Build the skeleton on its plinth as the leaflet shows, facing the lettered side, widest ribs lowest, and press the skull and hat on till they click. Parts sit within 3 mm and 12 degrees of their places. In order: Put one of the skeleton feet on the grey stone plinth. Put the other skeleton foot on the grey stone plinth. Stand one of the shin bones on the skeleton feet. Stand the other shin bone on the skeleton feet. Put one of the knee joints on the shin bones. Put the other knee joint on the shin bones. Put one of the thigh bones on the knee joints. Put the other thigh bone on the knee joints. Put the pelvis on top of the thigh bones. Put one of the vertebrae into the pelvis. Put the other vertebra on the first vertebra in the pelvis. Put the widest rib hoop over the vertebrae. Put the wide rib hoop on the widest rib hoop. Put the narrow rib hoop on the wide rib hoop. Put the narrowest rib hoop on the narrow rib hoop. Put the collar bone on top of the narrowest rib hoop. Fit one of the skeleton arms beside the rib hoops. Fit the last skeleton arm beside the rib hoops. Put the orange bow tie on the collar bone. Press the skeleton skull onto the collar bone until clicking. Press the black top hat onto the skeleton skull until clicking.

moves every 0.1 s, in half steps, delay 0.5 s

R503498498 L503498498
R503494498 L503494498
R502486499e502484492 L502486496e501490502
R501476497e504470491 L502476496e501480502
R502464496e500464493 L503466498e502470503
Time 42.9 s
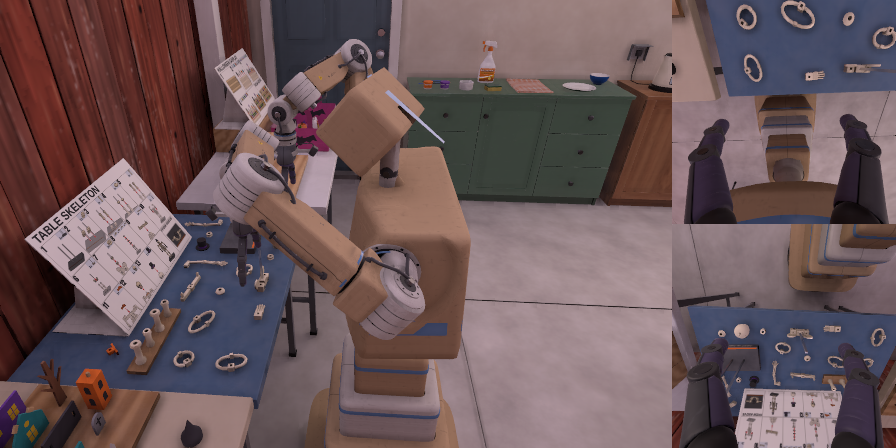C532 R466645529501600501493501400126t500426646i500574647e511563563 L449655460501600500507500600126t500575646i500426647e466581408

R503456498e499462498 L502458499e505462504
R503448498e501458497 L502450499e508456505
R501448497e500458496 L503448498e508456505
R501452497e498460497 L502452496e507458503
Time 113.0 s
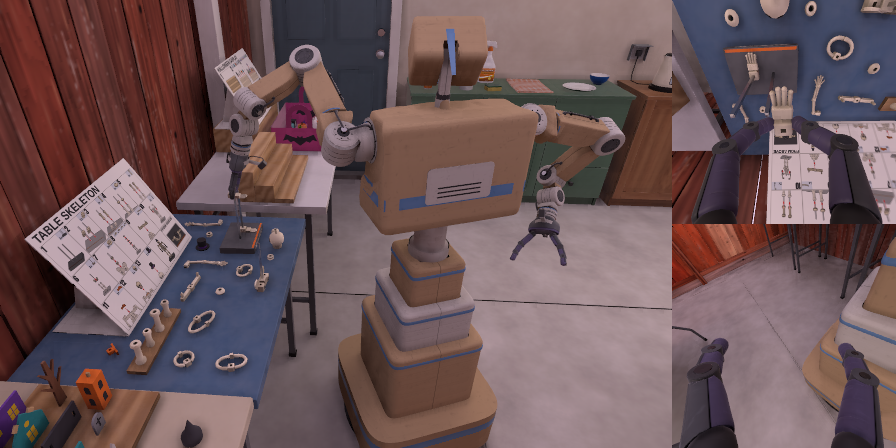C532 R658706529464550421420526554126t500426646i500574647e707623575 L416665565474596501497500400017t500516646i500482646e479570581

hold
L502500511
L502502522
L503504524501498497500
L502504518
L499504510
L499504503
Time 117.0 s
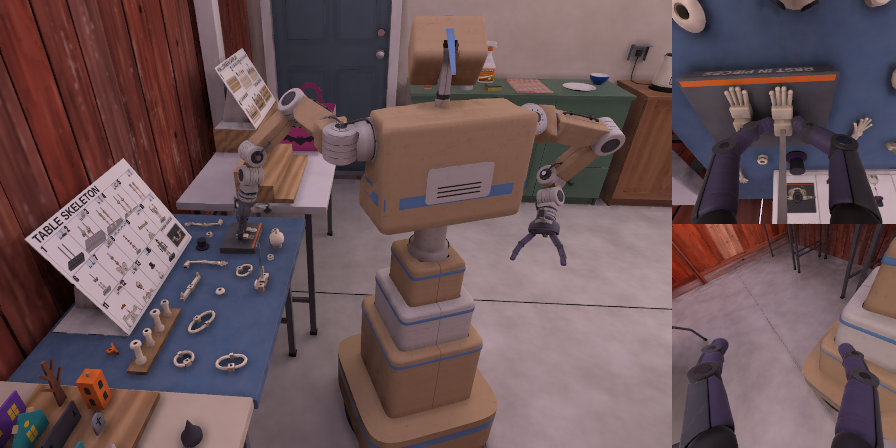C532 R658706529464550421420526554126t500426646i500574647e707623575 L417709570475597502497501400017t500516645i500482646e469603587

Lt500499500i500501500
Lt500502500i500498500
Lt500505500i500496500
Lt500505500i500496500
hold
Lt500502500i500499500
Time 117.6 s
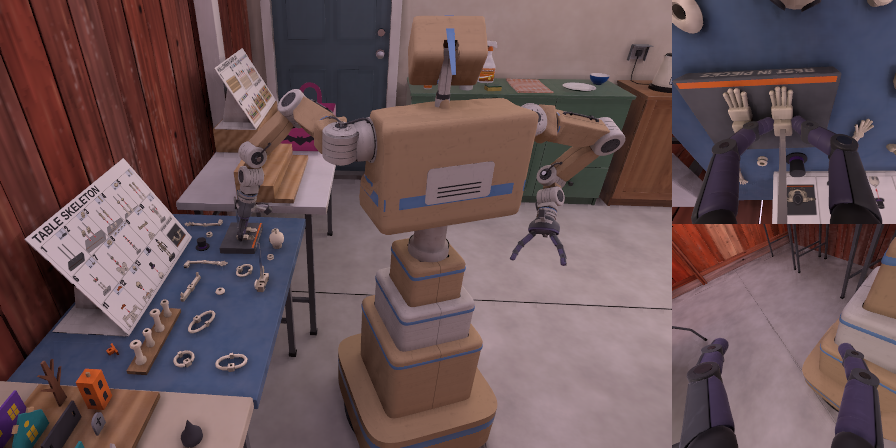C532 R658706529464550421420526554126t500426646i500574647e707623575 L417709570475597501497501400017t500516646i500482646e469603587

hold
L504494500i500499500
L513484499
L524472492t500502500
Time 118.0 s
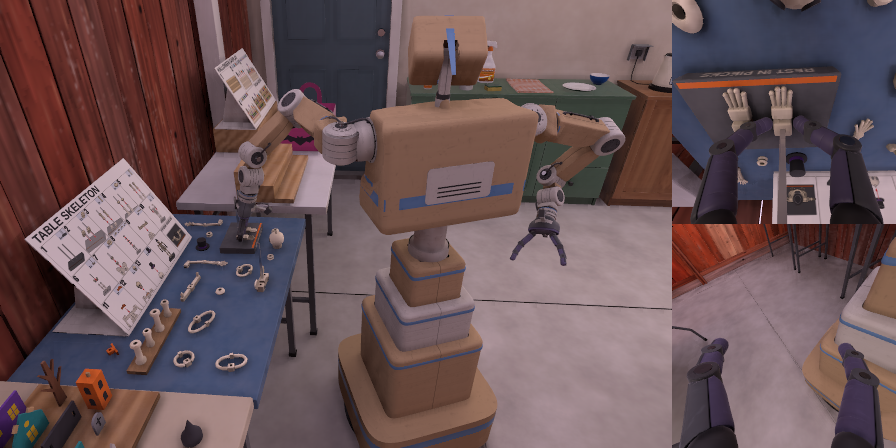C532 R658706529464550421420526554126t500426646i500574647e707623575 L417709570475597501497501400025t500520646i500478646e469603587

L533462482
L528462459500494500500
L514470428498484501500
L494482404499476503500
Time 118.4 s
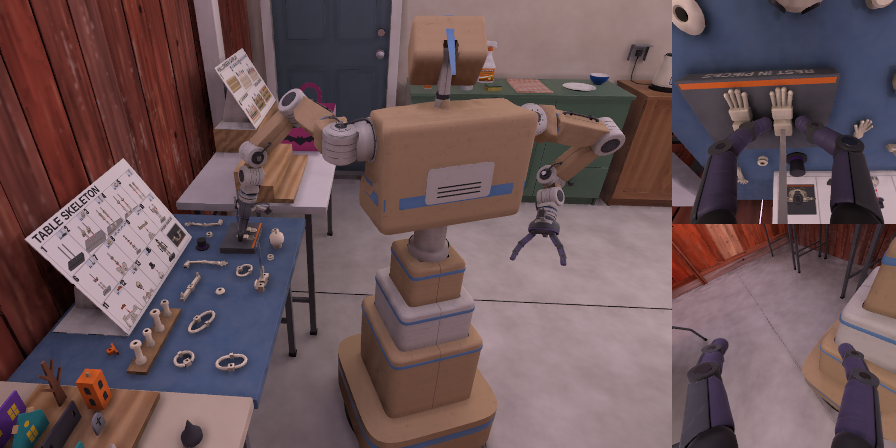C532 R658706529464550421420526554126t500426646i500574647e707623575 L418709570475597502497501400027t500522646i500478646e470603587

L480490397501474502500
L472494395500472500500
L468492395500472500500
L464488397498474501500
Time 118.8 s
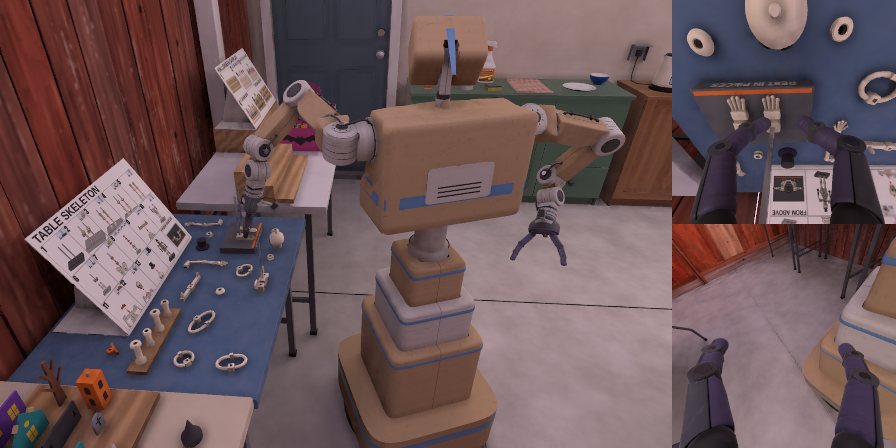C532 R658706529464550421420526554126t500426646i500574647e707623575 L424701564475597501500501400030t500523646i500477646e473597588

L462486398498474501500
L461484400498472501500
L460482402498470501500
L458482403499470503500
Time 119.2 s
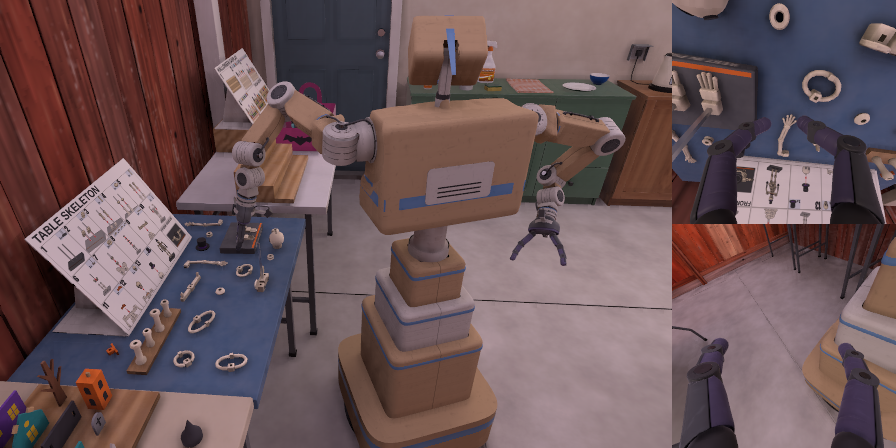C532 R658706529464550421420526554126t500426646i500574647e707623575 L419699541474596496520501402030t500523646i500477646e462596582

L460482405498472504500
L458482406497472507500
L458482406495472508500
L460486405494472506500
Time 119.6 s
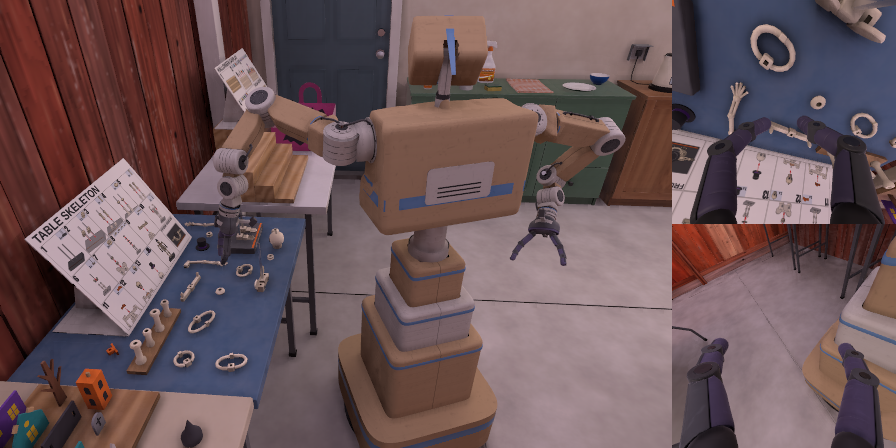C532 R658706529464550421420526554126t500426646i500574647e707623575 L410696516475596488543500410030t500523646i500477646e444597565

L456488403494472509500
L454492404492474510500
L454494404491472508500
L456498407493474507500
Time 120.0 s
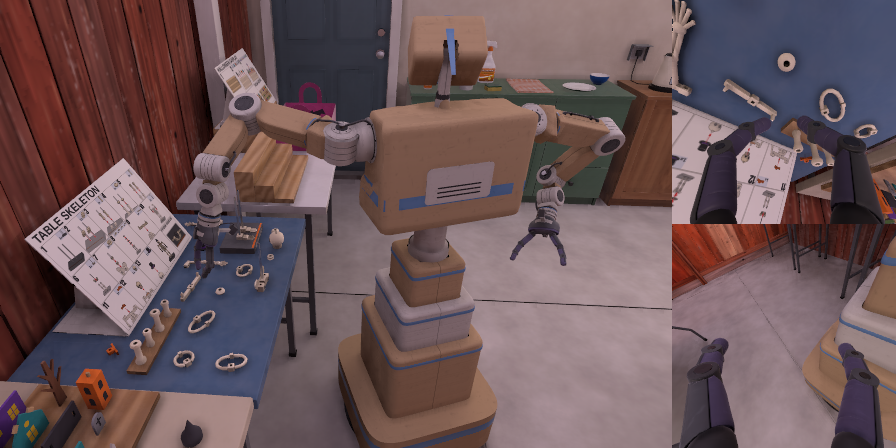C532 R657706529464550421420526554126t500426646i500574647e707623575 L402693498475595482560501420030t500523646i500477646e438597554

L458500413494478506500e490502419
L461502423494480506500e495496416
L470504436496482505500e498508433
L476506451495486503500e503512444
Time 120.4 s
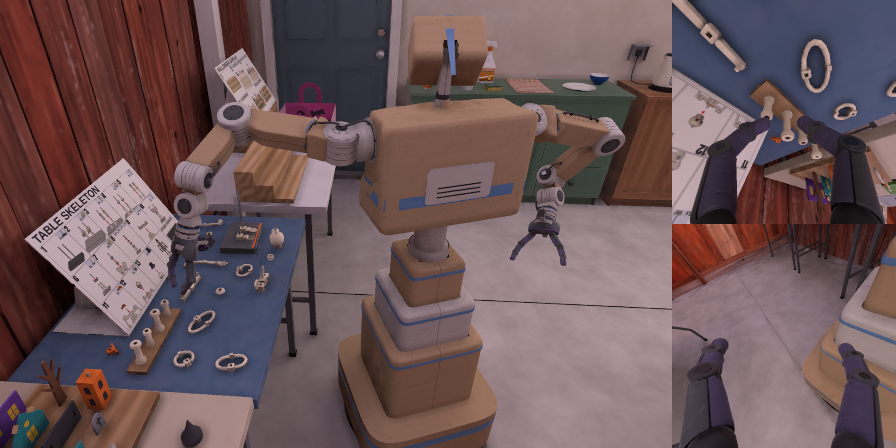C532 R657706529464550421420526554126t500426646i500574647e707623575 L392691477475593472575500434030t500523646i500477646e432599540

L483508466495488503500e504510457
L489508479498492504500
L495508489499496503500
L497510495
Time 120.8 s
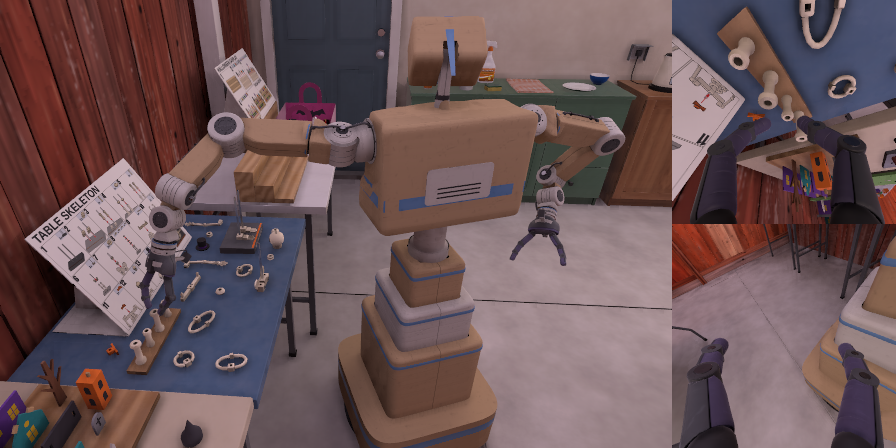C532 R657706529464550421420526554126t500426646i500574647e707623575 L383692458478591464586500448030t500523646i500477646e430601522

L501506497
L503502501
hold
L500498500
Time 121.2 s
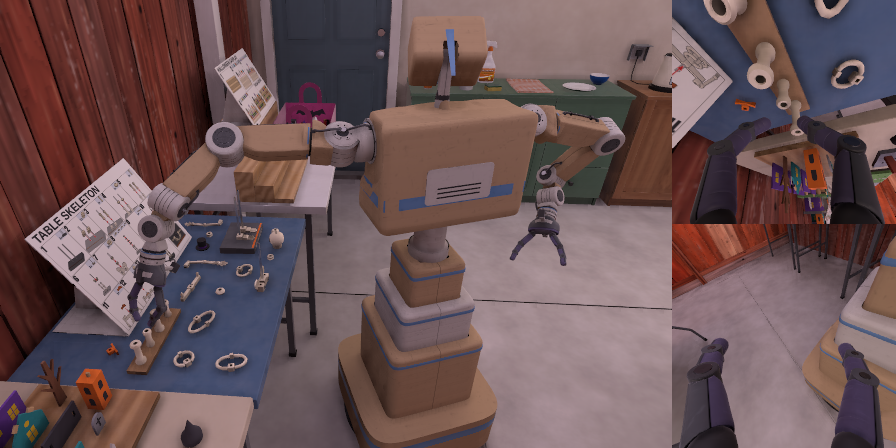C532 R657706529464550421420526554126t500426646i500574647e707623575 L380694451480590461589500455030t500523646i500477646e430603512

hold
hold
hold
L503496501
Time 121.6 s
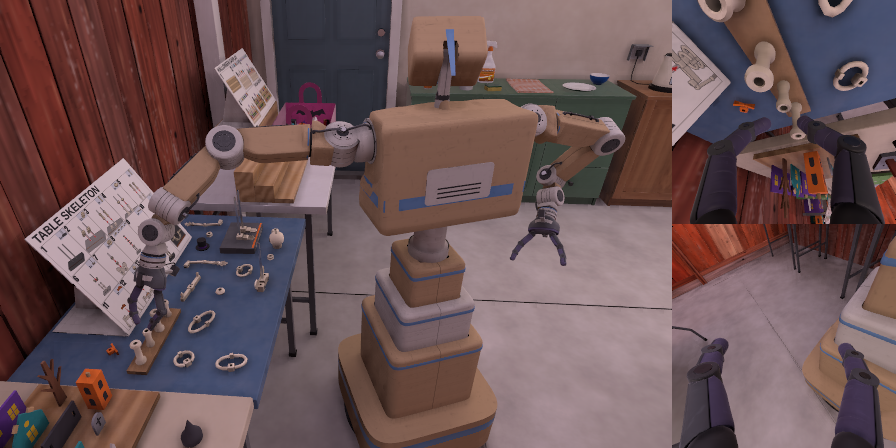C532 R657706529464550421420526554126t500426646i500574647e707623575 L380696451480590460590501456030t500523646i500477646e430605511

L504496502
hold
L503496501
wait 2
L501510497t500503500i500497500
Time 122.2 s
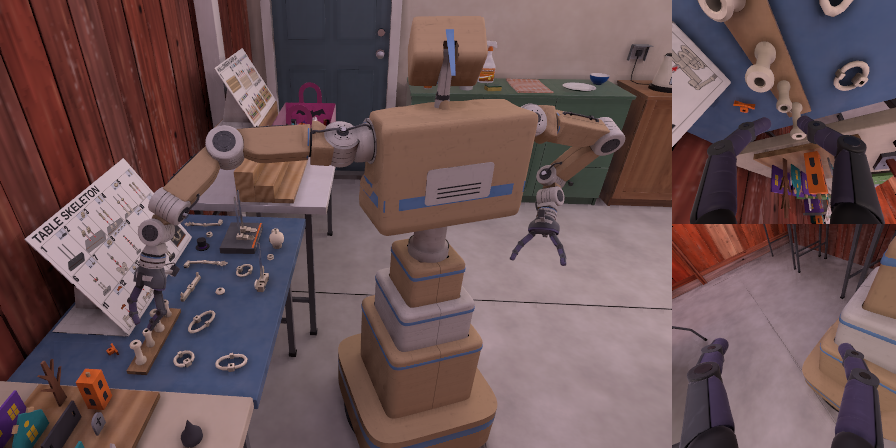C532 R657706529464550421420526554126t500426646i500574647e707623575 L380696451480590460590501456030t500523646i500477646e430605511

L501526497
L501534497
L502534499
L500526500
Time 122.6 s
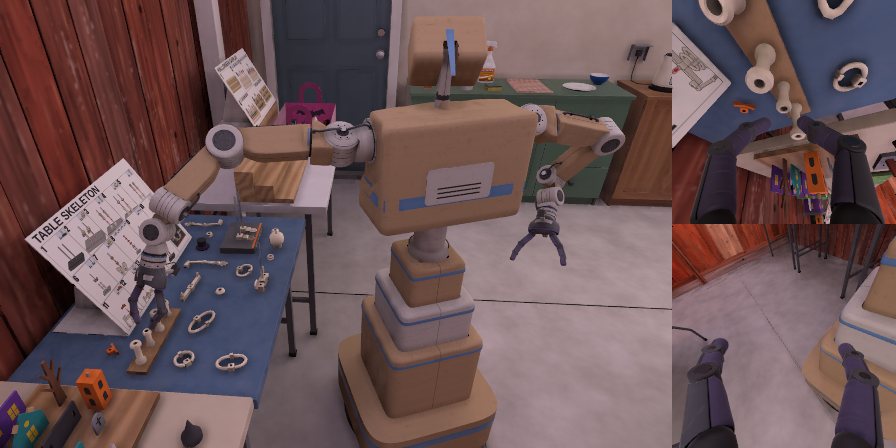C532 R657706529464550421420526554126t500426646i500574647e707623575 L380696451480590460590501455030t500523646i500477646e430604511

L500518500
L502514499
L503508501
L503502501500500500500
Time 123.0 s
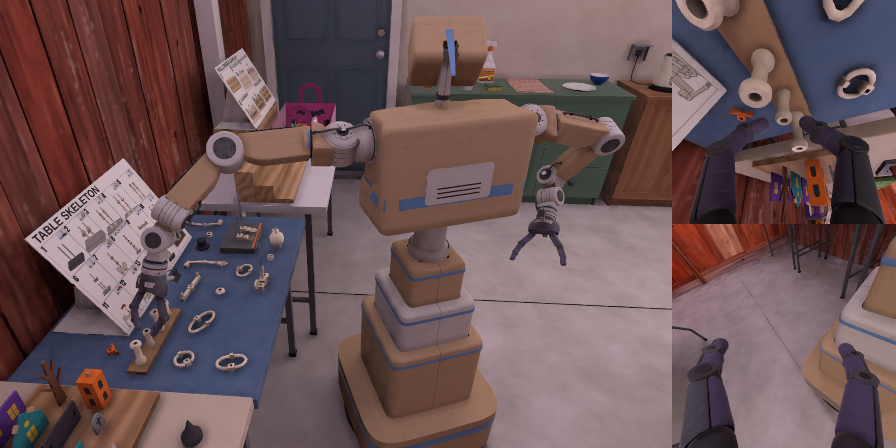C532 R657706529464550421420526554126t500426646i500574647e707623575 L380702451480590461590500456035t500526646i500474646e431607508

hold
L500498500
hold
hold
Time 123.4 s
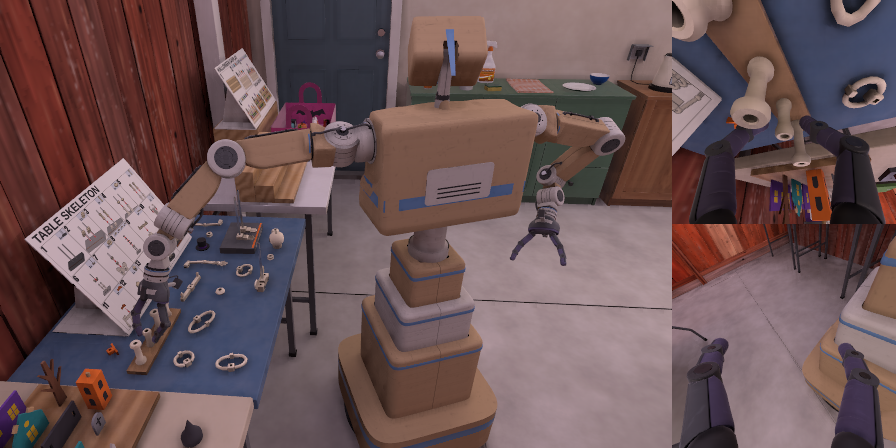C532 R657706529464550421420526554126t500426646i500574647e707623575 L380707451480590461590501455035t500526646i500474646e432610505

L501496502t500496500i500504500
hold
Lt500496500i500504500
Lt500496500i500504500
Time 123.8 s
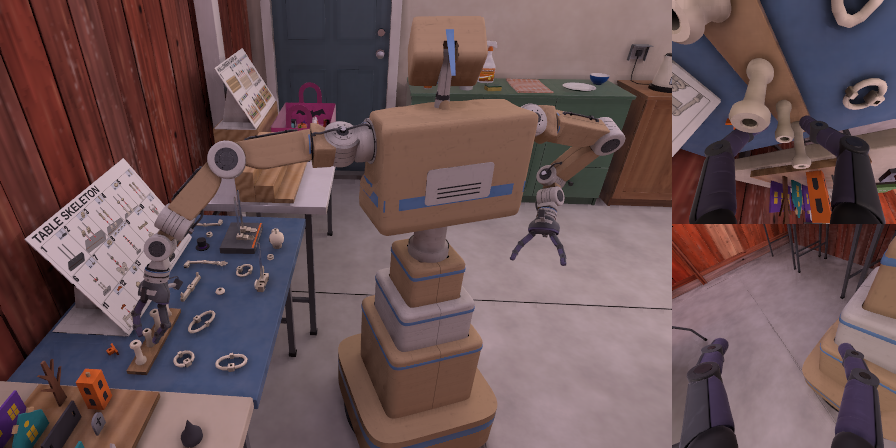C532 R657706529464550421420526554126t500426646i500574647e707623575 L380707451480590460590500456035t500526646i500474646e432610504

Lt500496500i500504500
Lt500496500i500504500
Lt500496500i500504500
Lt500496500i500504500
Lt500496500i500504500
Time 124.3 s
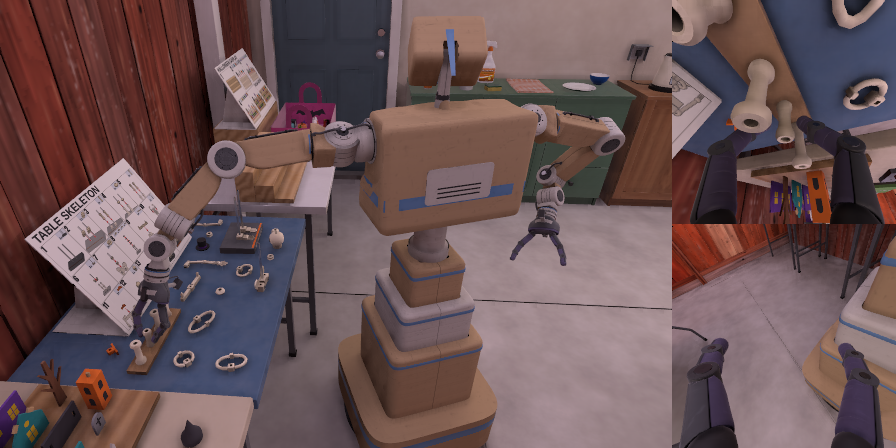C532 R657706529464550421420526554126t500426646i500574647e707623575 L380707451480590460590500456028t500522646i500478646e432610504

Lt500496500i500504500
Lt500496500i500504500
Lt500499500i500501500
L500488500t500496498i500508497
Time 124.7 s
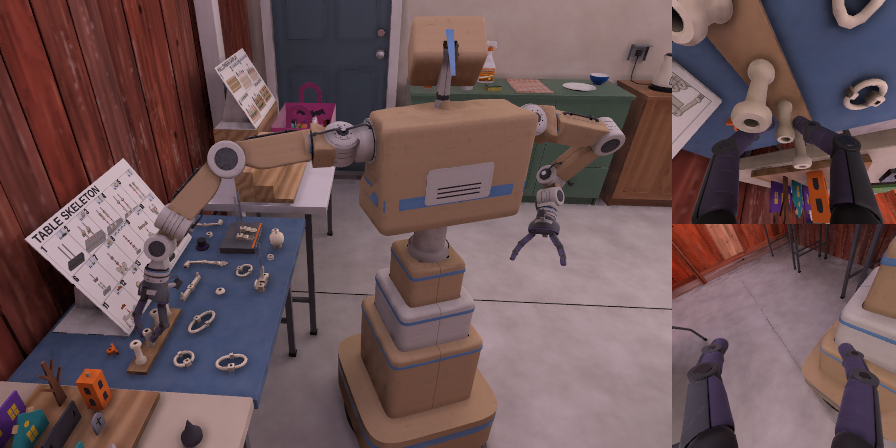C532 R657706529464550421420526554126t500426646i500574647e707623575 L380707451480590460590500456019t500518646i500482646e432610504

L500478500t500491496i500515494
L502464499t500488494i500519491
L503452501i500517492
L502440503500504500500t500487495i500518492
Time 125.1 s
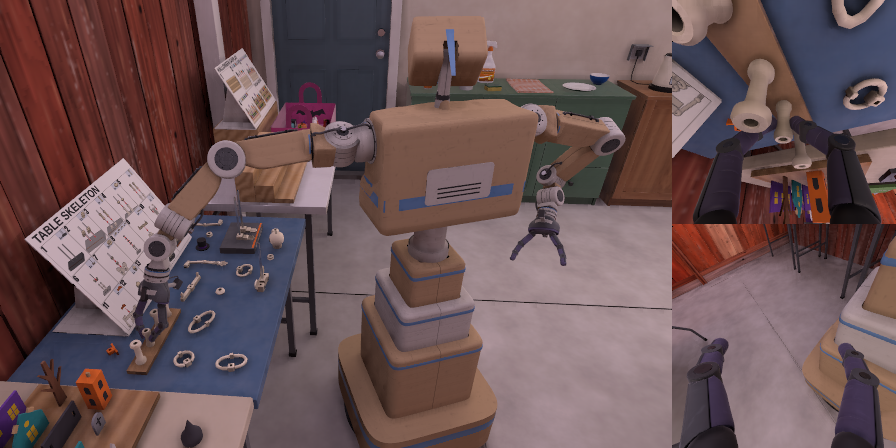C532 R657706529464550421420526554126t500426646i500574647e707623575 L380707451480590460590500456012t500514646i500485647e432610505

L501428506500510500500t500488495
L503418520500520500500
L504414537500530500500
L504428563500538500500
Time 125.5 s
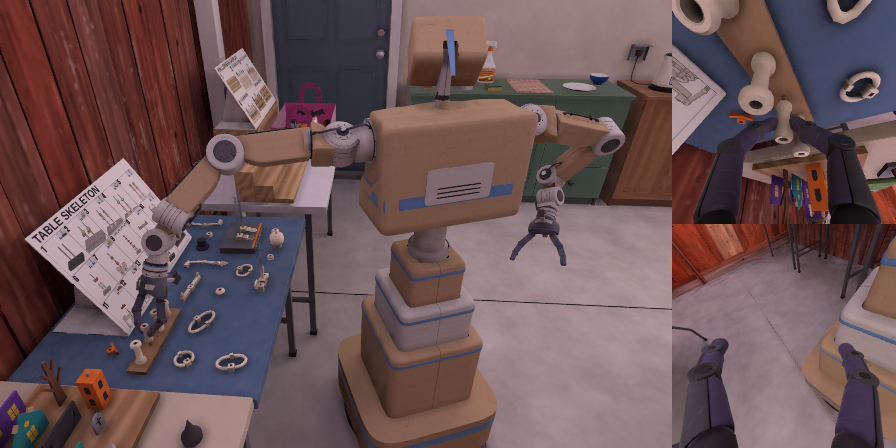C532 R657706529464550421420526554126t500426646i500574647e707623575 L379702451480590460590500456009t500513645i500487646e431608507

L504448585500544500500
L509464598498546501500
L517478603498546501500
L524482603500548500500
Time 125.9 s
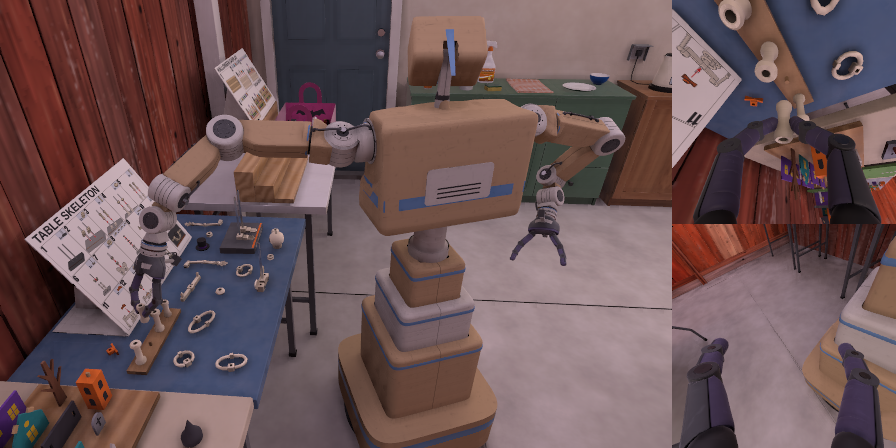C532 R657706529464550421420526554126t500426646i500574647e707623575 L380684456474589463582501443009t500513645i500487646e430597520

L529482600500548500500
L534480596500546500500
L538478594500544500500
L542474594500546500500
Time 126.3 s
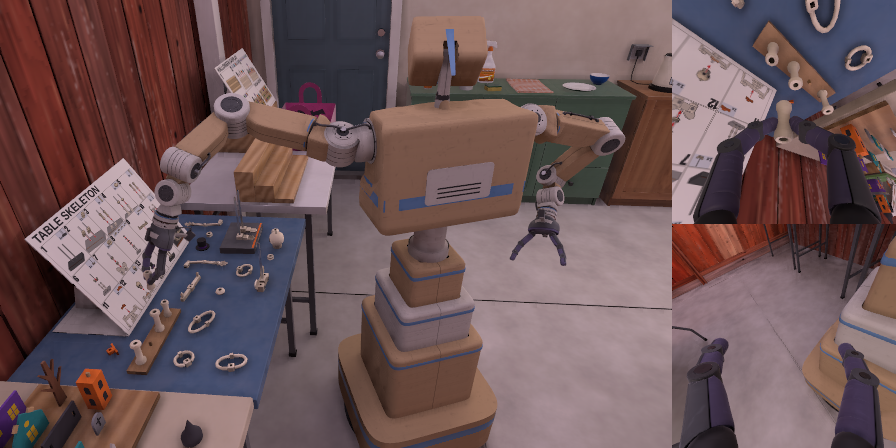C532 R657706529464550421420526554126t500426646i500574647e707623575 L380676474463588472562501421009t500513645i500487646e432591533

L544472593501548497500
L546472592501546497500
L545474590502544499500
L544474593501546497500
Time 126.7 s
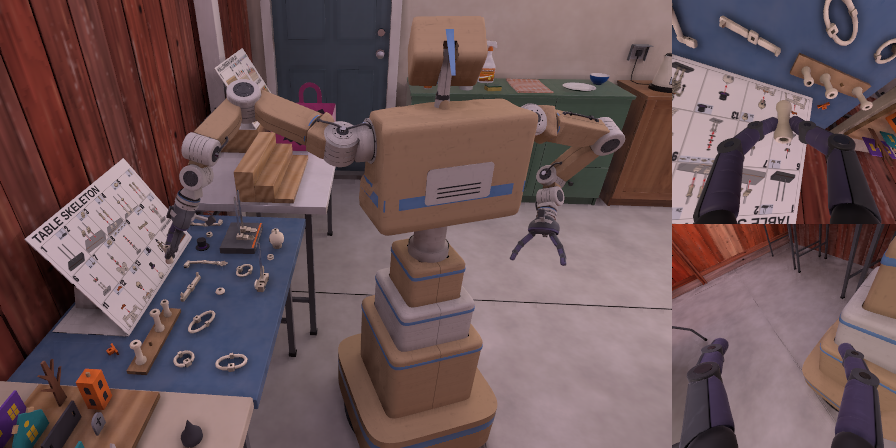C532 R657706529464550421420526554126t500426646i500574647e707623575 L387671499454588487527500404009t500513645i500487646e440585551

L544476593501546497500e543464527
L540476595501544497500
L539476596502542496500
L538478594501540497500
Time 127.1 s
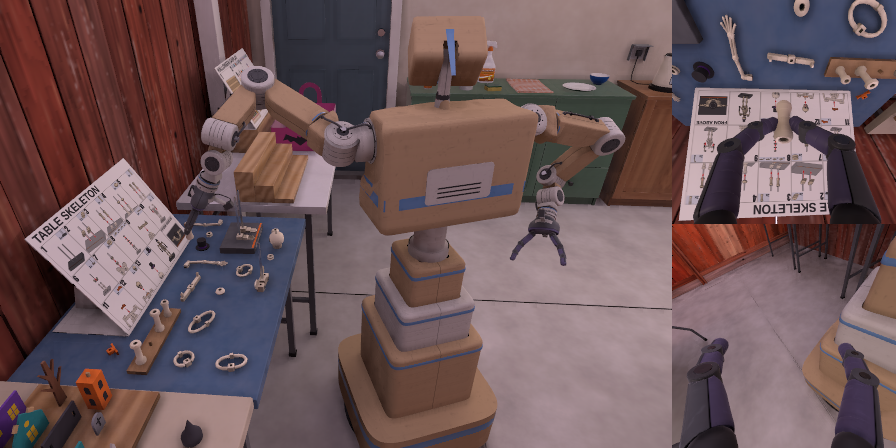C532 R657706529464550421420526554126t500426646i500574647e707623575 L396666517452588501497500400009t500513645i500487646e446580559

L536480595501540497500
L532484589501538497500
L528486582501536497500
L521492564499528498500e532486510
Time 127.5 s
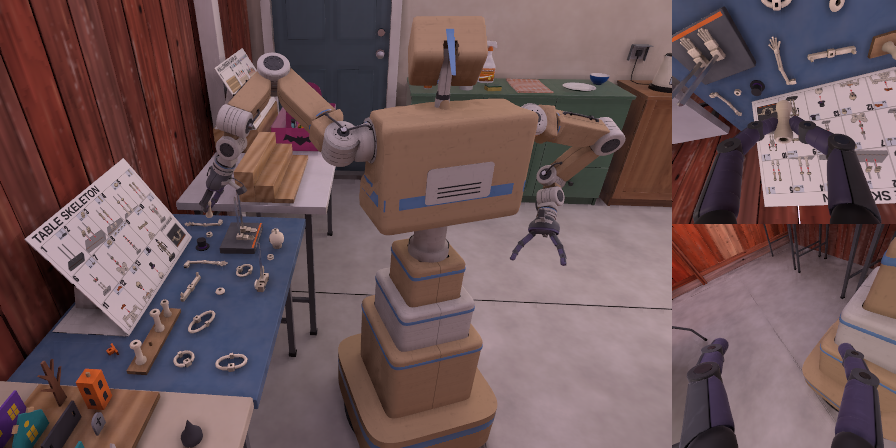C532 R658706529464550421420526554126t500426646i500574647e707623575 L404661539456588516464500407009t500513645i500487646e456573567

L516498549502522499500e523478500
L510504531503514501500e511490498
L506508517500508500500
L503510508500504500500
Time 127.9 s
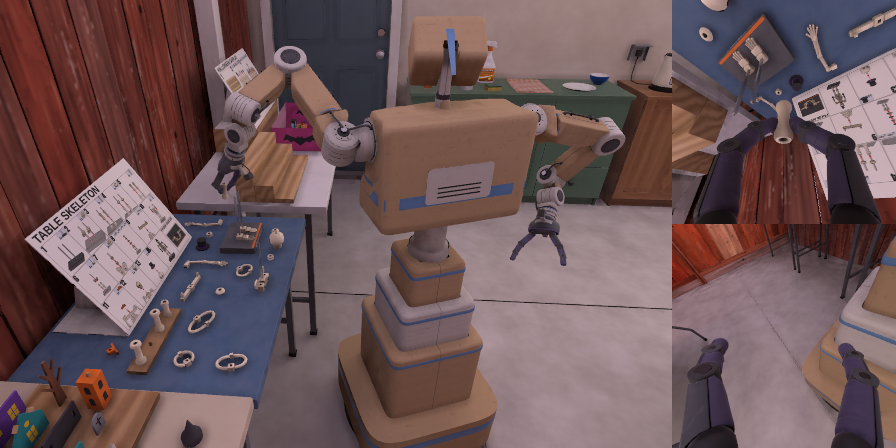C532 R658706529464550421420526554126t500426646i500574647e707623575 L413657562465589529437500423009t500513645i500487646e469570575

L498508501
L499504498
hold
hold
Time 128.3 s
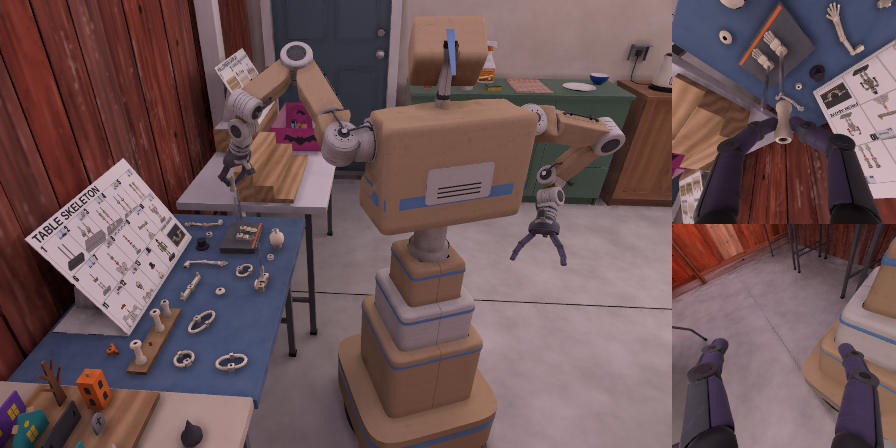C532 R658706529464550421420526554126t500426646i500574647e707623575 L415658570469589533428500430009t500513645i500487646e472567575

hold
hold
L498498497
hold
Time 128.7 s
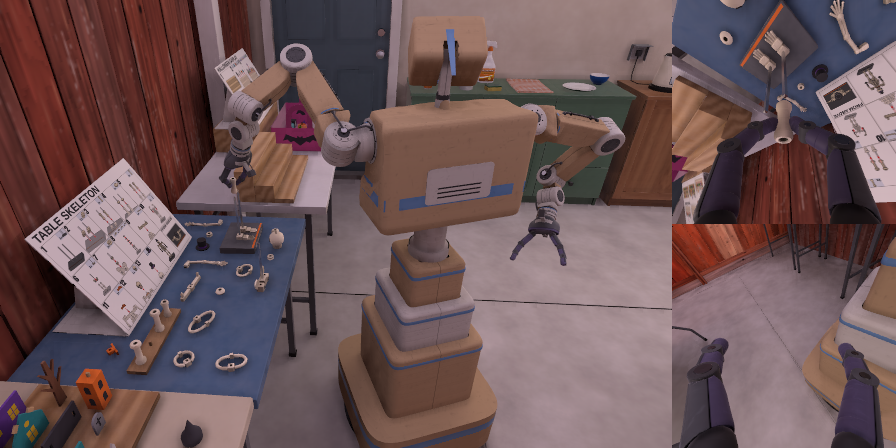C532 R658706529464550421420526554126t500426646i500574647e707623575 L415659571469589533428500431009t500513645i500487646e472569576

L498498497
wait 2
L498504497501500497500
L498510497502500496500
L498510497
L499508498
L501506497
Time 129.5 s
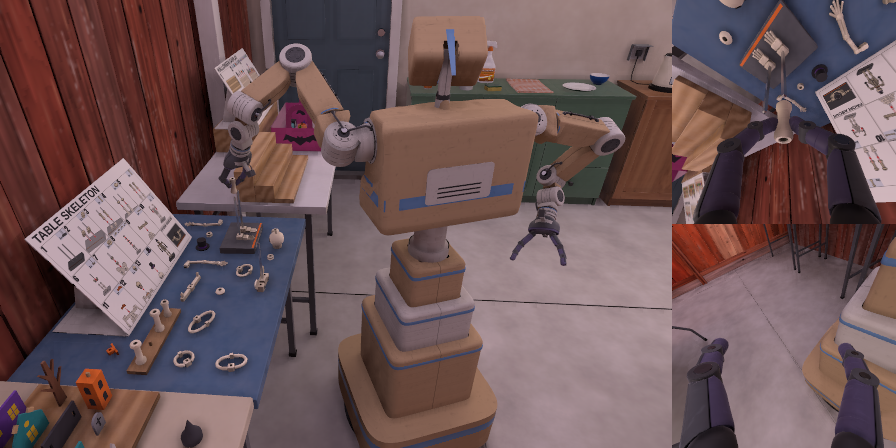C532 R658706529464550421420526554126t500426646i500574647e707623575 L415659570469589533428500431009t500513645i500487646e472569576

L501504497
L501504497
L499504498
L499506498
